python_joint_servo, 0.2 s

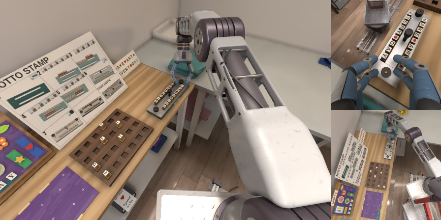R joints -10 75 40 6 99 -81, 896 135 32, -57 1 -82, 0 100 0, 34, tips 18 -25 147, 18 25 146, -18 26 147, -18 -26 147. Torso joints 430. Base. Head 2 52. Camera 278 193 578, 61 2 -79, 4 -100 0
arm.servo_j([-0.172, 1.318, 0.691, 0.105, 1.734, -1.411])
arm.gripper.move(0.034)
arm.move_thumb(0.018, -0.025, 0.147)
arm.move_index(0.018, 0.025, 0.146)
arm.move_middle(-0.018, 0.026, 0.147)
arm.move_ring(-0.018, -0.026, 0.147)
torso.move(0.430)
base.move(0.000, 0.000, 0.000)
head.move(0.040, 0.910)

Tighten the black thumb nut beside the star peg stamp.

arm.servo_j([-0.173, 1.320, 0.689, 0.104, 1.735, -1.412])
arm.move_ring(-0.018, -0.025, 0.147)
head.move(0.042, 0.910)
